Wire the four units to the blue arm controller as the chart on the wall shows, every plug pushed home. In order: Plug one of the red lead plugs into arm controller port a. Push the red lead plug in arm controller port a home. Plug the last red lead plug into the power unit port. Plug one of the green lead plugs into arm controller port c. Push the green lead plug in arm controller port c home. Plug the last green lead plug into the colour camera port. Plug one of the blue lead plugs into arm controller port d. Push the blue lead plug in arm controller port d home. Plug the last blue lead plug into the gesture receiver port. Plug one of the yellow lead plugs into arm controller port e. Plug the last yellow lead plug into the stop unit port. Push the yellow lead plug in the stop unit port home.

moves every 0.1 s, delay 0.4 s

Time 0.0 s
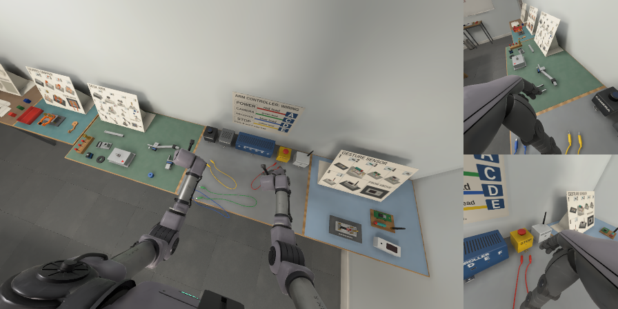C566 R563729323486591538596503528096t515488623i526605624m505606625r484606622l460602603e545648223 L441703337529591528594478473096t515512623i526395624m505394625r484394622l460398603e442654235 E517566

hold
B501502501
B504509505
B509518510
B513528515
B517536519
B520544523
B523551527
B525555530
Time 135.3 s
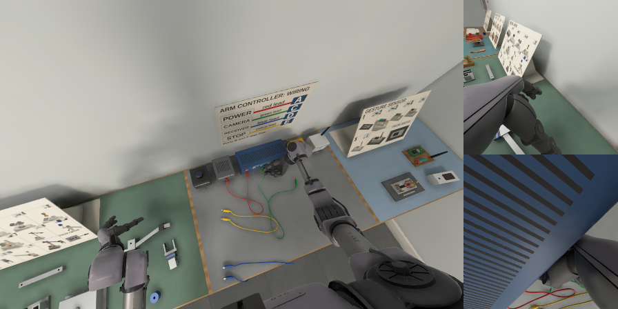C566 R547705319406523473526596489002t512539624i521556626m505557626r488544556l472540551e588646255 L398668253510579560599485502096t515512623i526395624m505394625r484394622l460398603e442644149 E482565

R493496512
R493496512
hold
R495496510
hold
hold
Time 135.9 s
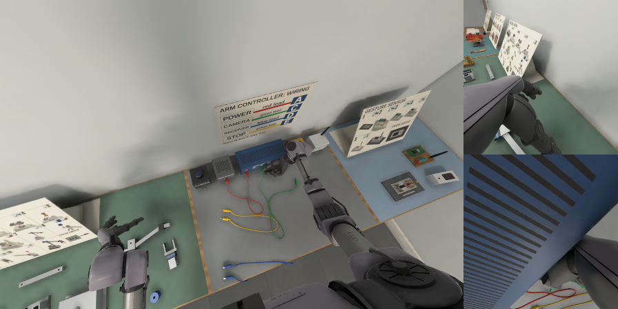C566 R546705319406523473527596489002t512540624i521556626m505557626r488544556l472540551e587646255 L398668253510579560599485502096t515512623i526395624m505394625r484394622l460398603e442644149 E482565

R495496510
R495497510
hold
R495497510
hold
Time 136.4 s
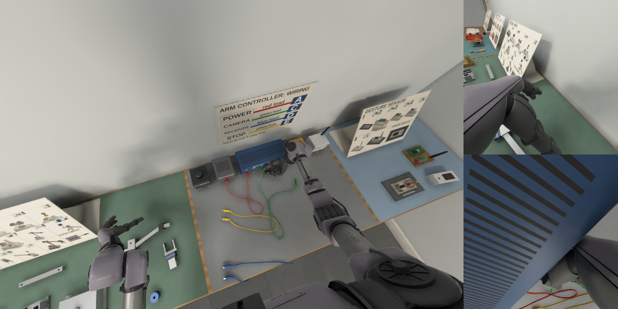C566 R546705319406523474527596489002t512540624i521556626m505557626r488544556l472540551e587646255 L398668253510579560599485502096t515512623i526395624m505394625r484394622l460398603e442644149 E482565

hold
R497498506t509537479i498478489m500479488r500499501l500500501
R499499502500500500500t506519491i499491495m500491494r500498504l500499504
R499499501t504496499i501507499m500504498r500498506l501498507
R500499502t503488501i501512500m500509500r500497508l500499506
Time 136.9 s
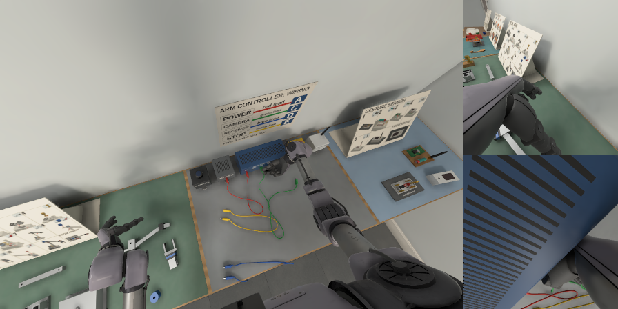C566 R546705320406524474527596490002t511540624i521556626m505557626r488544556l472540551e587646255 L398668253510579560599485502096t515512623i526395624m505394625r484394622l460398603e442644149 E482565

R506497504t503487501i501511500m500510500r500498507l500499505
R513495505501500499500t502487501m500510501
R519491502506502493500i500501500m500509501r500500502
R520487497511503487500t502495500
R511485487517505481500t501500500m500499500
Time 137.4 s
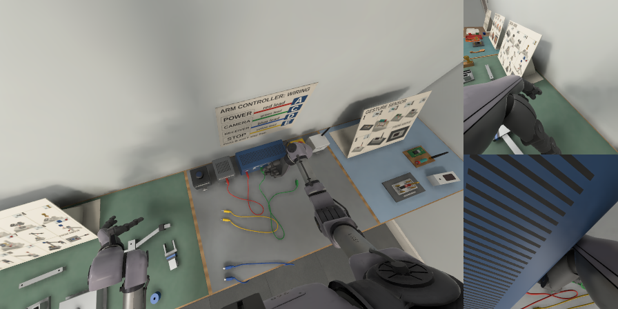C566 R547705319406523475527596490018t514531624i522566626m505562625r489540564l473538558e589646253 L398668254510579560599485502096t515512623i526395624m505394625r484394622l460398603e442644149 E482565

R502485481522508478500t499503500m500497500
R497484479525509476500t499504500m500496500
R497484480526509475500
R497485481526509475500
R498487482524509477500
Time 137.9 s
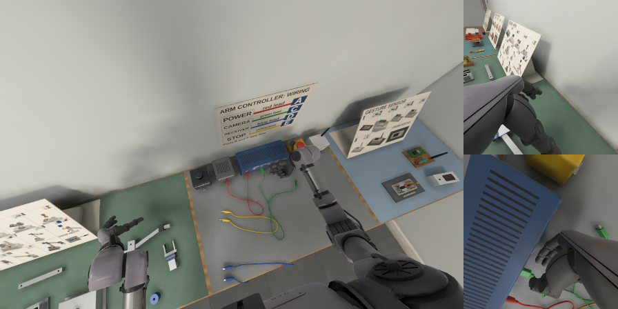C566 R554700317413548488547588506030t516523624i522567626m505569625r489540566l473538559e596647242 L398668254510579560599485502096t515512623i526395624m505394625r484394622l460398603e442644148 E482565

R498490485518507481500
R499494490512505487500
R499497495507503493500
hold
hold
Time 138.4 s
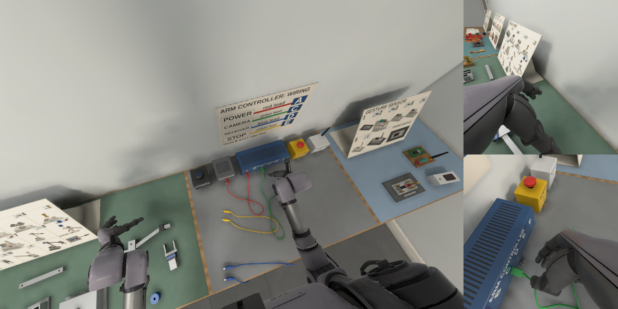C566 R555694309442576528581552528025t515527624i522567626m505566626r489540566l473538559e576654210 L398668254510579560599485503096t515512623i526395624m505394625r484394622l460398603e442645149 E482565

hold
R500502503497498504500
R500505506493496509500
R501508511489494514500
R501511514486492519500
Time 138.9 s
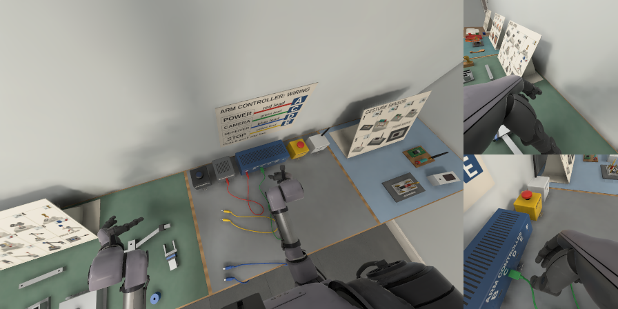C566 R555692307450578536586542529025t515527624i522567626m505566626r489540566l473538559e565653201 L398668254510579560599485502096t515512623i526395624m505394625r484394622l460398603e442645149 E482565

R501512515484490521500
R502512514483489522500
R501513514483490522500
R501513515483490522500
R500513515483490522500
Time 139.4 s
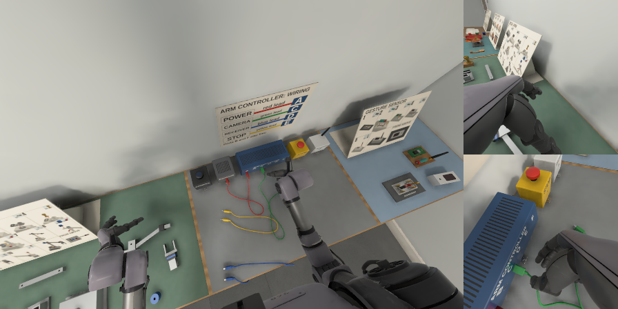C566 R554697312427567515568568527025t515527624i522567626m505566626r489540566l473538559e587652216 L398668254510579560599485502096t515512623i526395624m505394625r484394622l460398603e442644149 E482565

R498513514484490521500
R492511509488493516500
R487509504492496511500
R485507499496498505500
R487505498
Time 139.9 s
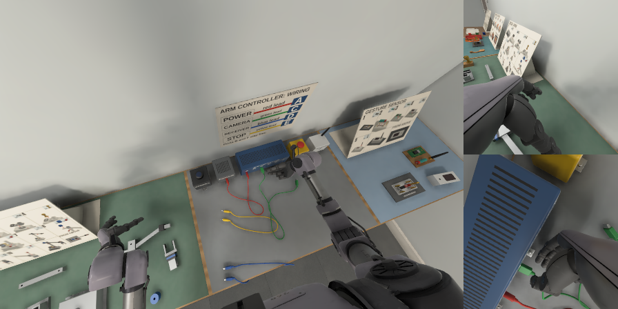C566 R553702318408537486535593513025t515527624i522567626m505566626r489540566l473538559e599647236 L398668254510579560599485502096t515512623i526395624m505394625r484394622l460398603e442644149 E482565

R490504497m500503500
Rm500505500
Rm500506501
R496504497499500502500m500507501
Rm500508501
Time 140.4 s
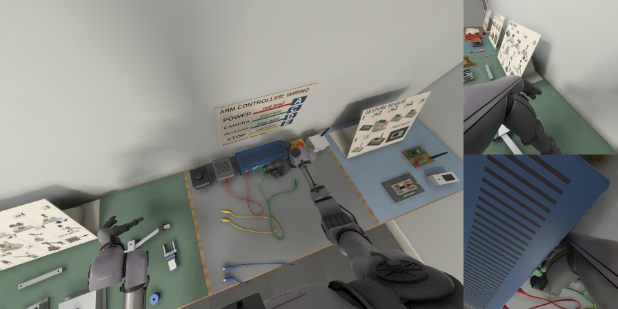C566 R547705319405523478523597505023t515527624i522567626m505562625r489540566l473538559e593647247 L398668254510579560599485502096t515512623i526395624m505394625r484394622l460398603e442645149 E482565

Rm500508501
Rt500501500i500498500m500504501
Rt500505500i499494500m500502501
hold
Ri499494500
R496503497t500504500i499494500
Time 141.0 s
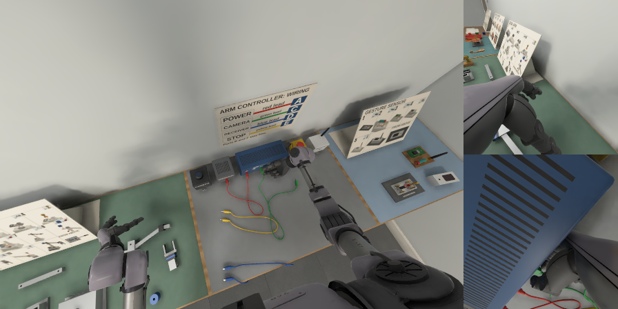C566 R547704319406524477524597505023t515527624i522567626m505563624r489540566l473538559e592647247 L398668254510579560599485502096t515512623i526395624m505394625r484394622l460398603e442645149 E482565

Rt499504500i499494499
Ri500499499
Rt500504500
Rt500504500
Rt500504500
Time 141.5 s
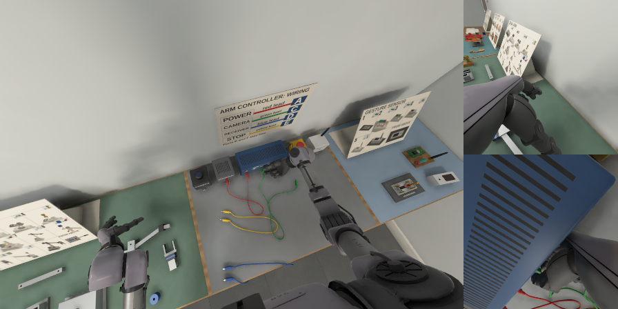C566 R547705319406524477524597505013t516533624i522560626m505561625r489540566l473538559e592647247 L398668254510579560599485502096t515512623i526395624m505394625r484394622l460398603e442645149 E482565

Rt501507498i500496499m500498499
Rt503522491i499487496m500490496r500500498l500500498
Rt505535480i498479491m500483491r500500497
Rt506538477i498478490m500482491l500500497
Rt506538477i498477490m500482491r500500497
